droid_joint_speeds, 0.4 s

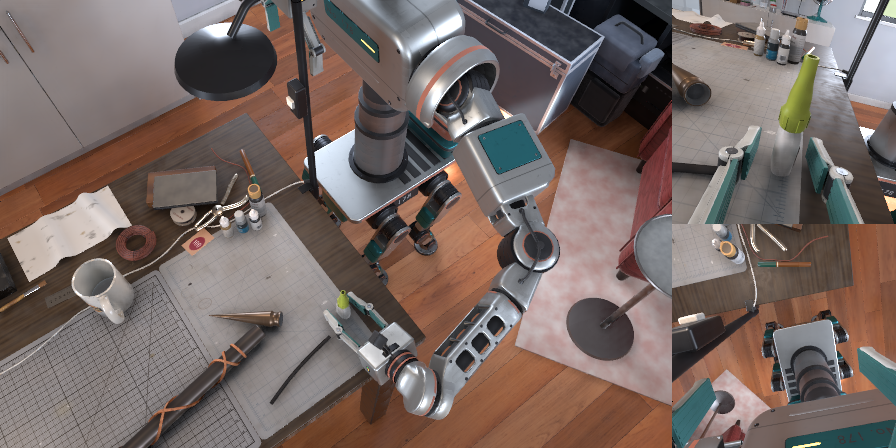R joints 151 1 -91 82 -76 119 -136, 336 67 342, 0 0 -100, 0 -100 0, 144. L joints 46 72 -41 67 -74 117 -137, 512 472 25, 4 -93 -36, -100 -5 0, 52. Torso joints 231. Camera 744 804 1107, -27 -41 -87, -81 58 -2

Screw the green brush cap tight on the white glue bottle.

[0.00, 0.00, 0.00, 0.00, 0.00, 0.00, 0.00, 0.00, 0.00, 0.00, 0.00, -0.01, 0.00, 0.00, 0.00, 0.92, 0.000]
